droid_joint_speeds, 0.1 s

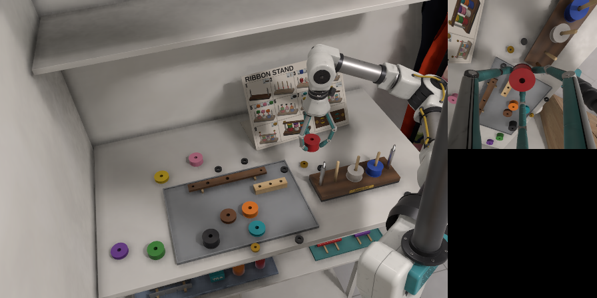R joints 102 61 -76 102 -84 108 70, 500 -275 186, 0 0 -100, -89 46 0, 49, tips 0 -31 198, 25 16 199, -27 16 199. Torso joints 254. Base. Camera -64 558 1133, 56 -45 -70, -67 -74 -7

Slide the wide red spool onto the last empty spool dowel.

[0.00, 0.00, 0.00, -0.01, 0.00, 0.00, -0.01, 0.81, 0.000, 0.000, 0.000, 0.000, 0.000, 0.000, 0.000, 0.000, 0.000, 0.000, -0.012, 0.013, -0.37]
